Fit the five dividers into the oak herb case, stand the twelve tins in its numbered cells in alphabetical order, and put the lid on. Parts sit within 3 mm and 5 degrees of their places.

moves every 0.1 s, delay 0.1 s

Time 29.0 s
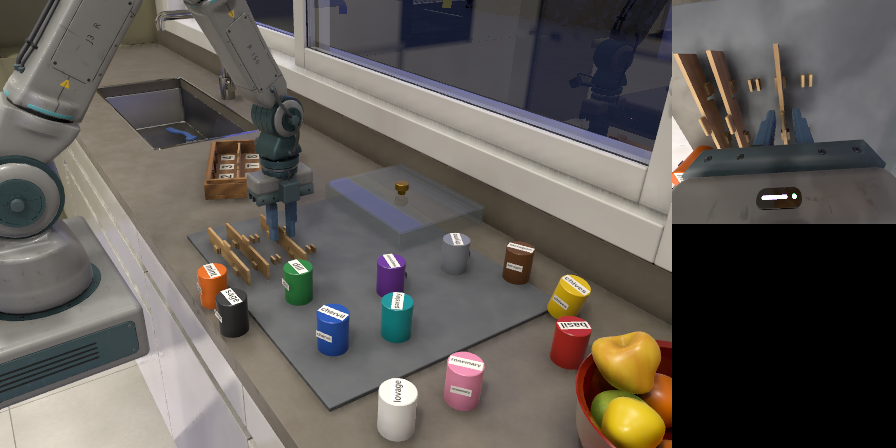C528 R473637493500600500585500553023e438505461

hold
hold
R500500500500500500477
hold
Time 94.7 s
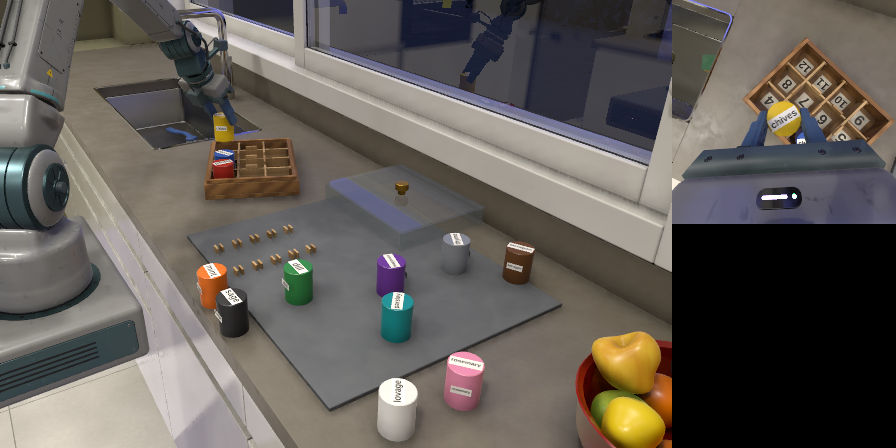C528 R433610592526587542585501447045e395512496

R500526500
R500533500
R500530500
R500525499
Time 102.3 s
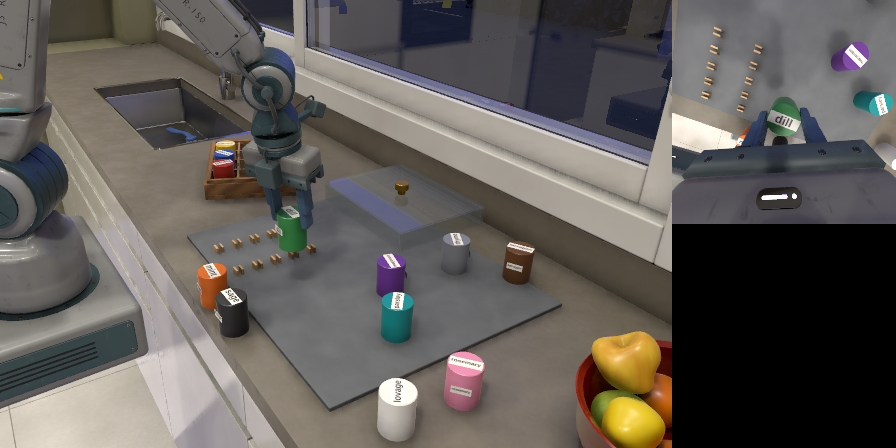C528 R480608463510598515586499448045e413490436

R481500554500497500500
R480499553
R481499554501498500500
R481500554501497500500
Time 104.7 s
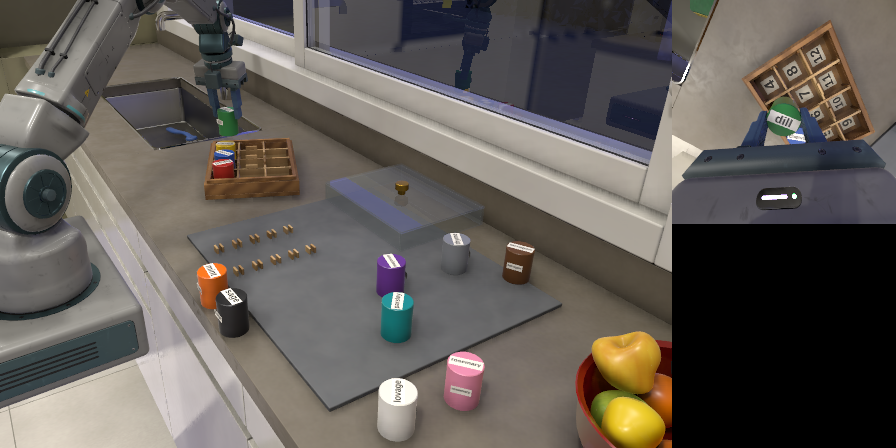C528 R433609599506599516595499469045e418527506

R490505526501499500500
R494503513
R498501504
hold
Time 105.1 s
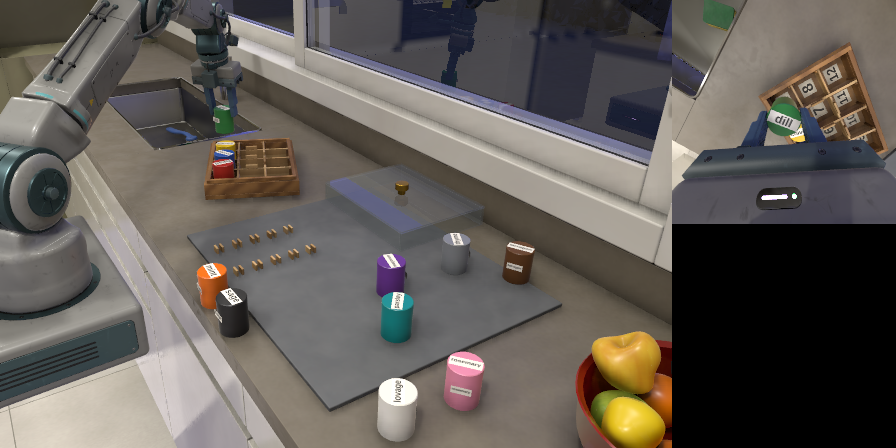C528 R430611606506598517595500470045e416534511

hold
hold
hold
R500513500
R501526500
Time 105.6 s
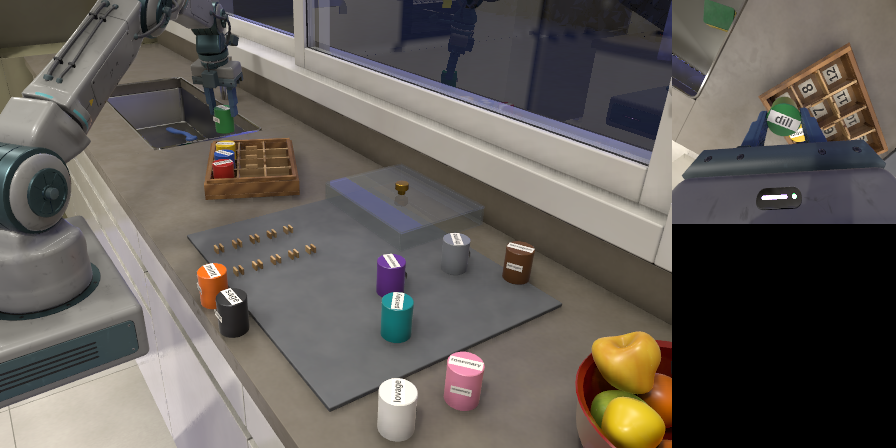C528 R430613606506598517595500470045e416535511

R501533500
R500530499
R500524499
R500518499
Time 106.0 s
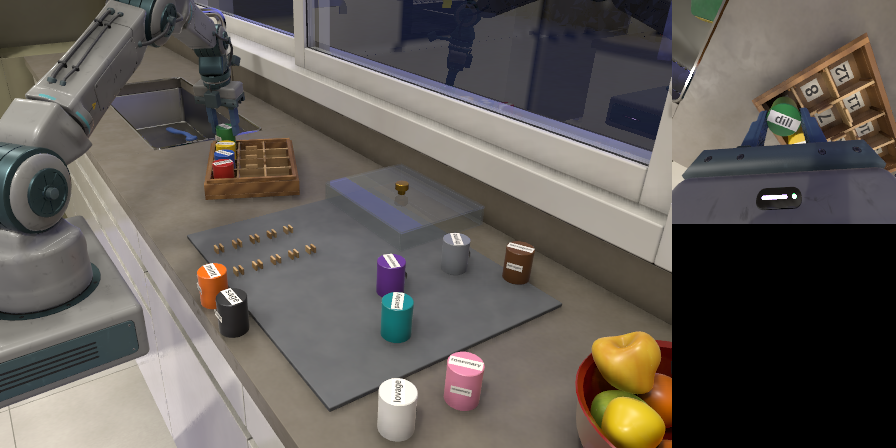C528 R430625606506598517595500470045e417539514

R500512500
R500506500
R500502500
hold
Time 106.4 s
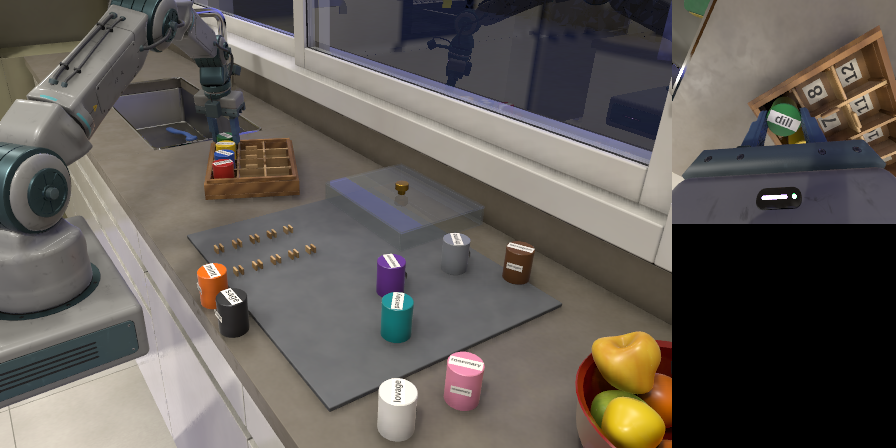C528 R430629606506598517595500470045e417541514

hold
R500501499500499500515
R500501499500499500510
R500500500500500500500
hold
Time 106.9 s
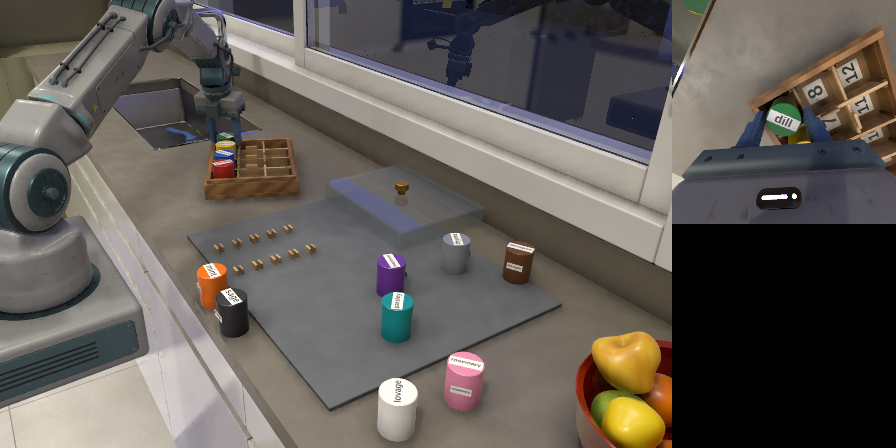C528 R430629606506598517596500471055e417541514

R500490499
R501472498
R505464487
R513472469499500500500
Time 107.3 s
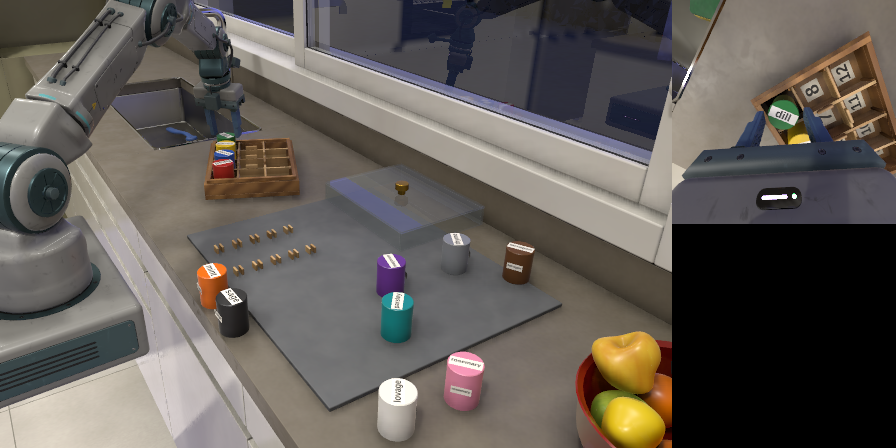C528 R430620604506598517596500471055e417535511

R519485454499500500504
R521494448499500501500
R521499446
R521500446498500500500
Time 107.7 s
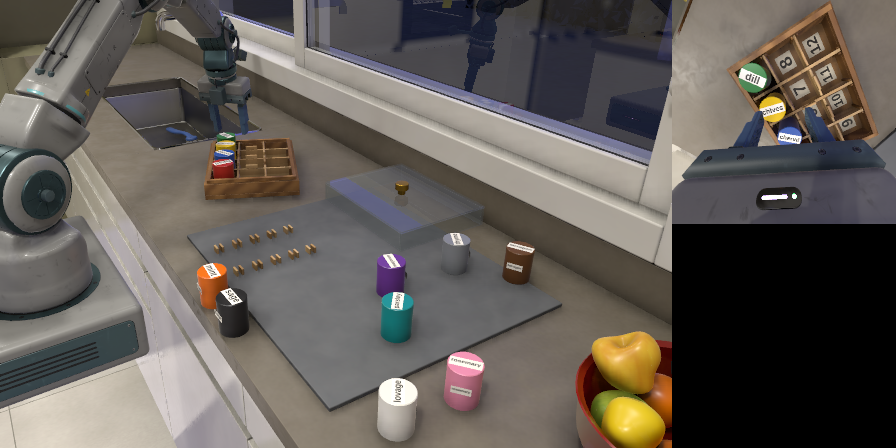C528 R439616583505599516596500471059e422519497

R521499446498500500500
R521500445498500501500
R521501445498500501500
R521500446
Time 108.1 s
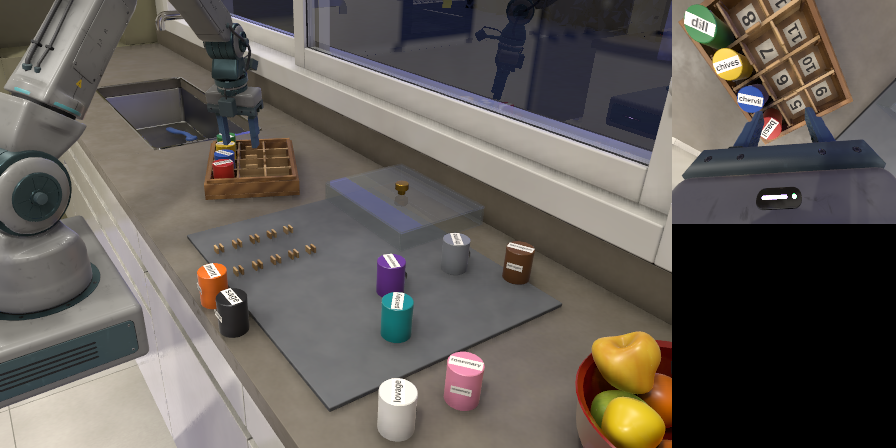C528 R448616560505599514596500471059e425509482

R521499447498500500500
R521500446
R522501445498500501504
R522500445
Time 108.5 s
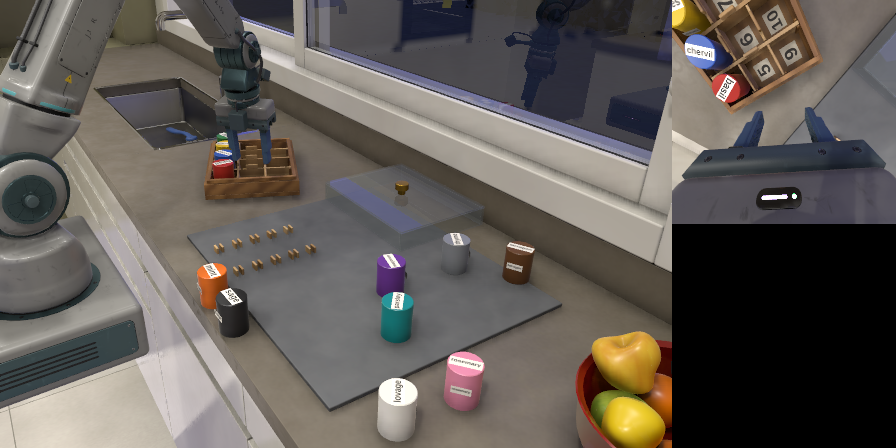C528 R457616537504599512596500471063e426502469

R522500446
R521501446498500500500
R521502446
R521501446498500501500
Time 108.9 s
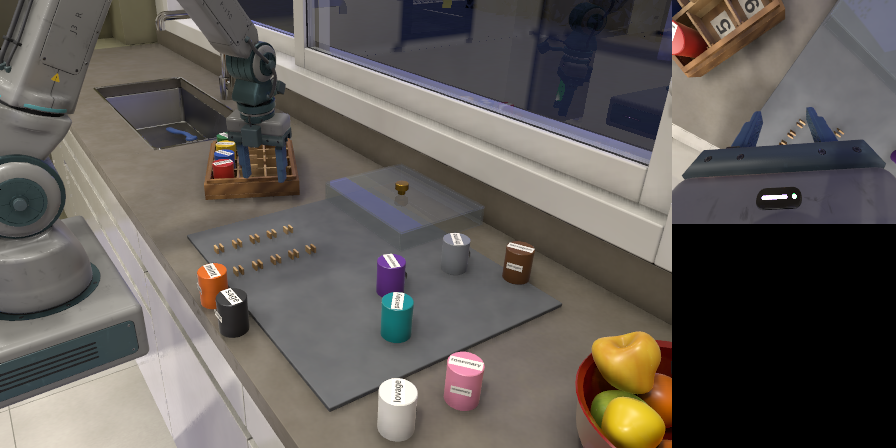C528 R466617514504599511596499471063e426497456

R521500446
R521500446498500500500
R521500446498500500500
R521500446
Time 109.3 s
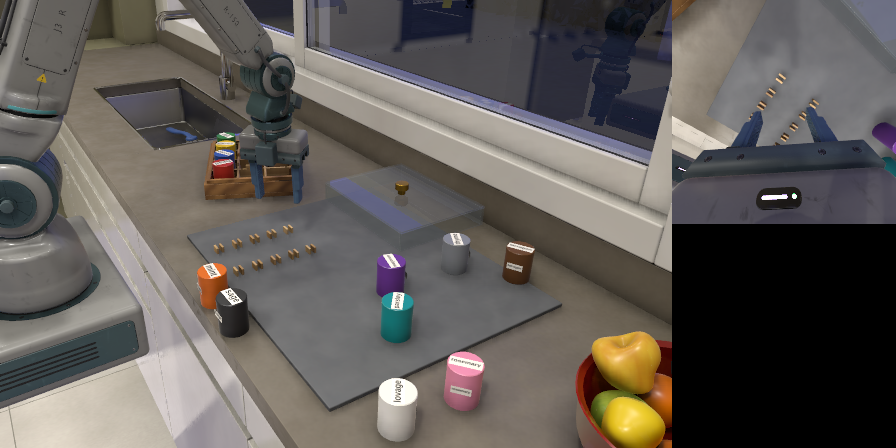C528 R475617491503600509596500471063e426495446

R521501446499501501505
R522501446498501500500
R522501446498500500497
R522500446
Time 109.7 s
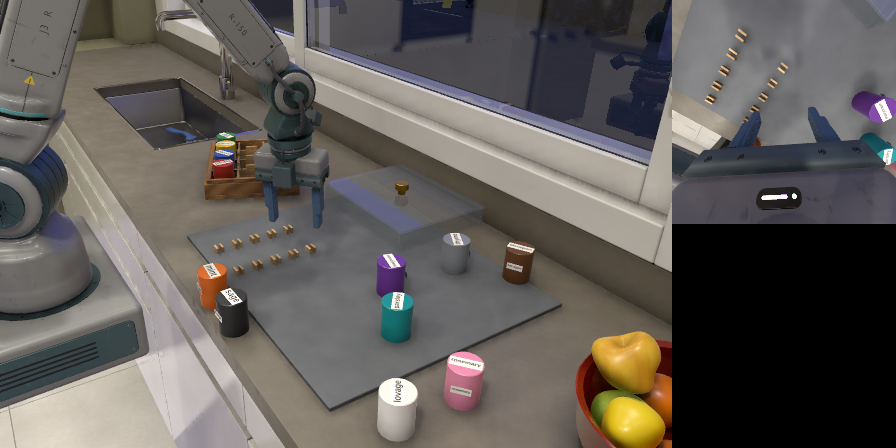C528 R484617468502600507596500470066e427495438

R522500446499500500500
R523500446498500500500
R522501447498500501500
R522501447e512507478
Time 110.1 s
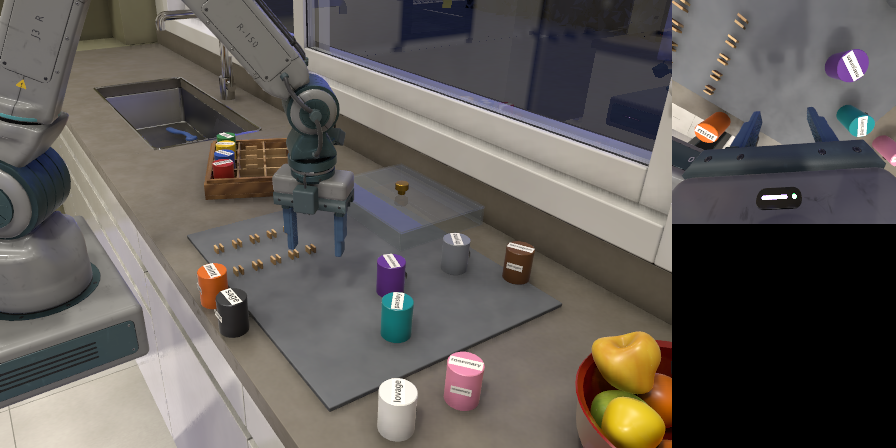C528 R493617445502600505596500471065e431496430

R522501446498500500503e511508477
R521501446e512508479
R521501447498500500500e513509480
R522501447
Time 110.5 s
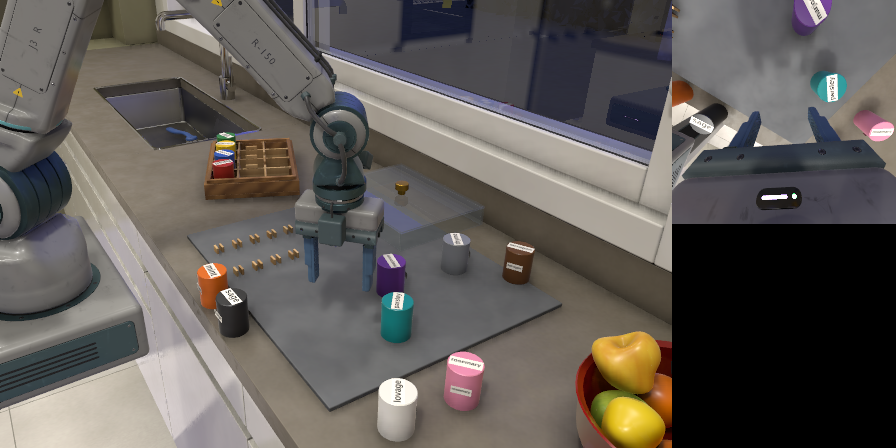C528 R502618422501600503596500471068e436500420

R522501447
R522501447499500500500
R521503448498500500504
R520506450
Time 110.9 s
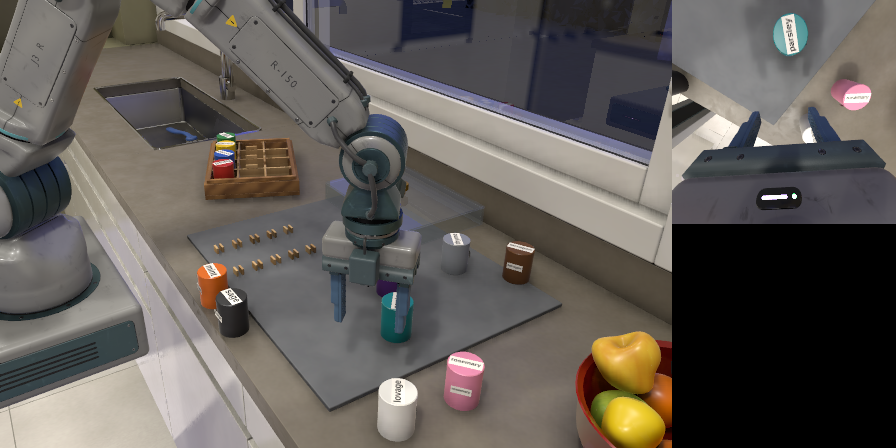C528 R511618399501600502596500471072e443506411

R517508457498500500497
R512508468
R507506481
R503503492
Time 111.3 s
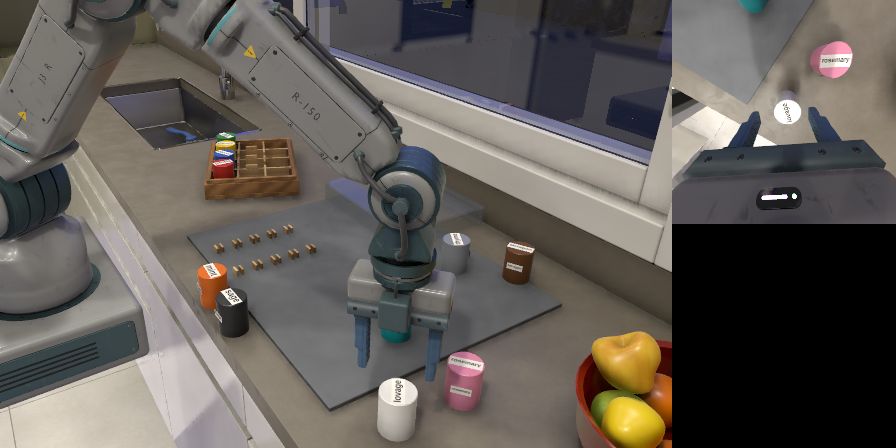C528 R517622385500600501596500471069e448512404

hold
hold
hold
hold
hold
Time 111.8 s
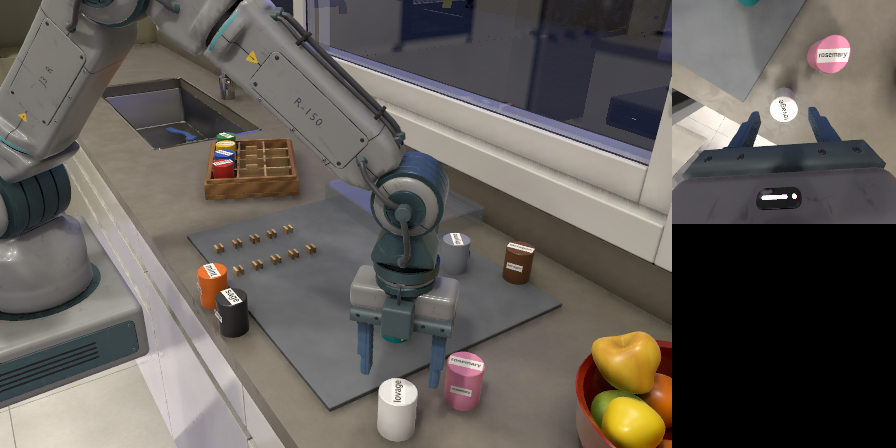C528 R517622384501600500596499471069e448512404

R499511499500500500503
R499522499500500500490
R500526499
R500520500
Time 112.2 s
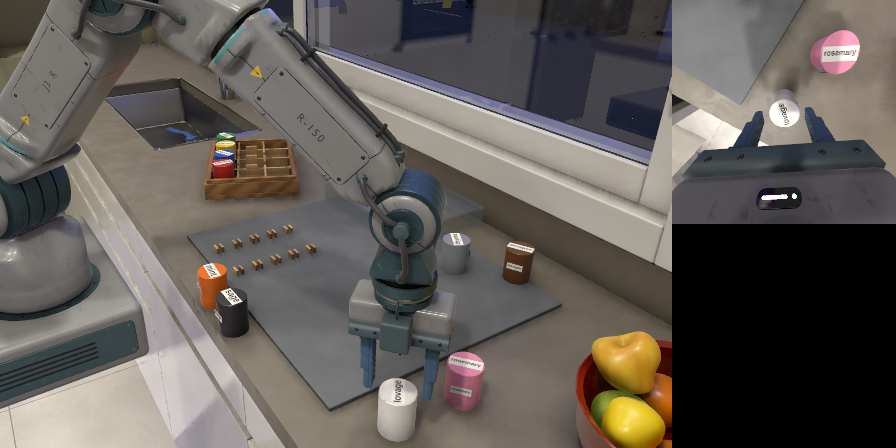C528 R517629384501600500596500471059e451515403

R500511500
R500503500
hold
R500499500500500500476
